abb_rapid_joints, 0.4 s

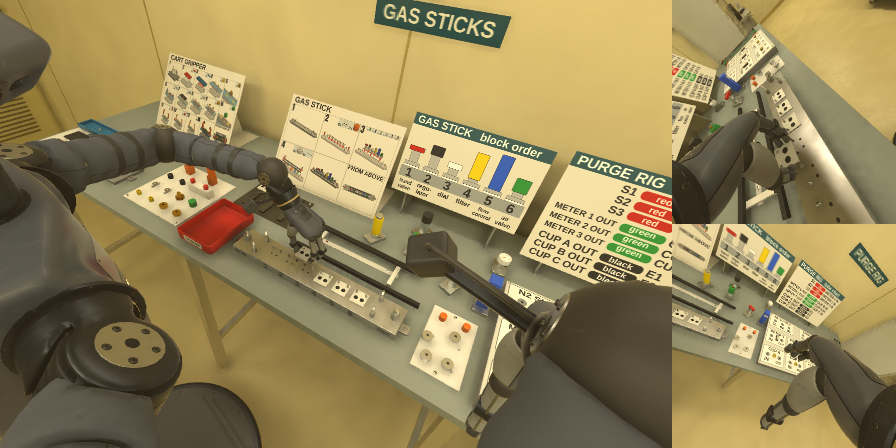R joints 50 122 -26 110 117 -71 4, 351 -492 1207, 0 0 -100, 100 0 0, 96, tips 15 -12 123, 21 106 124, 4 106 125, -13 107 122, -28 104 102. L joints 73 28 -82 99 80 -55 -8, 497 -24 904, 0 0 -100, -25 97 0, 33, tips 15 -23 124, 24 -71 126, 6 -71 125, -10 -42 56, -22 -42 51. Torso joints 676. Base. Camera 117 -455 1520, 56 49 -66, 71 -70 8
T_ROB_R: MoveAbsJ [49.7,122.1,-26.1,109.6,117.3,-70.8,3.8], vmax, fine, tool0;
T_ROB_R: g_MoveTo 96.0;
T_ROB_R: Set_thumb [14.9,-12.0,123.1];
T_ROB_R: Set_index [21.1,105.7,124.2];
T_ROB_R: Set_middle [3.9,106.3,125.3];
T_ROB_R: Set_ring [-12.6,106.7,121.6];
T_ROB_R: Set_little [-28.2,104.4,102.2];
T_ROB_L: MoveAbsJ [73.3,28.3,-82.0,98.9,80.0,-55.5,-7.7], vmax, fine, tool0;
T_ROB_L: g_MoveTo 33.3;
T_ROB_L: Set_thumb [14.6,-22.6,124.0];
T_ROB_L: Set_index [23.5,-70.6,125.7];
T_ROB_L: Set_middle [6.4,-71.2,125.0];
T_ROB_L: Set_ring [-9.6,-42.1,56.2];
T_ROB_L: Set_little [-21.9,-41.7,50.9];
Set_torso [676.2];
Set_base [0.0,0.0,0.0];

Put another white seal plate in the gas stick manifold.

T_ROB_R: MoveAbsJ [49.8,122.1,-26.2,109.6,117.4,-70.8,3.8], vmax, fine, tool0;
T_ROB_L: MoveAbsJ [72.3,25.5,-83.3,100.5,75.5,-54.8,-2.3], vmax, fine, tool0;
T_ROB_L: g_MoveTo 18.8;
T_ROB_L: Set_thumb [15.8,-36.0,121.1];
T_ROB_L: Set_index [22.6,-62.7,124.1];
T_ROB_L: Set_middle [6.2,-65.3,123.5];
T_ROB_L: Set_ring [-9.8,-41.5,56.8];
T_ROB_L: Set_little [-21.6,-41.8,50.7];
